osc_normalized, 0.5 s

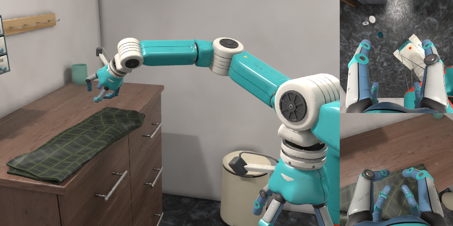R 435 -816 909, 25 -69 -68, -83 21 -52, 40, tips 0 -28 123, 26 0 123, 0 26 123, -27 0 122. L 418 -27 887, 0 0 -100, 0 -100 0, 126, tips 0 73 123, 73 0 123, 0 -73 123, -73 0 123. Camera 807 260 1249, -48 -80 -35, -86 51 0

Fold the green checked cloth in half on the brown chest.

[-0.301, -0.389, -0.179, 0.007, 0.008, -0.261, 0.63, 0.000, 0.013, 0.007, 0.010, 0.000, 0.014, 0.000, 0.016, 0.014, -0.012, 0.000, 0.014, 0.000, 0.000, 0.000, 0.000, 0.000, 0.000, -1.00, 0.000, 0.000, 0.000, 0.000, 0.000, 0.000, 0.000, 0.000, 0.000, 0.000, 0.000, 0.000]
